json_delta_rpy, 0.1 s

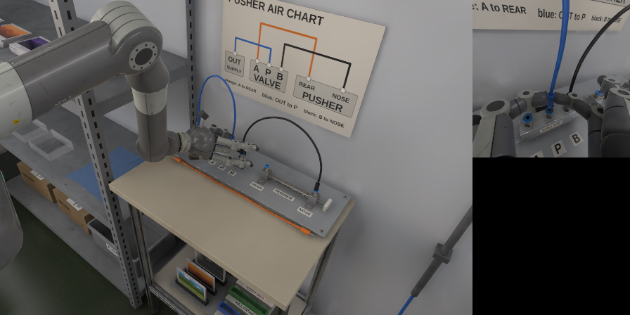R 786 124 97, 96 -13 -25, -14 -99 -1, 6, tips 0 -17 156, 30 94 177, 0 13 159, -30 95 177. Camera 207 -579 752, 50 60 -63, 79 -61 5

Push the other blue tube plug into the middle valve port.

{"arm": {"position": {"x": -0.3, "y": -0.4, "z": -2.8}, "grip": 0.00}}
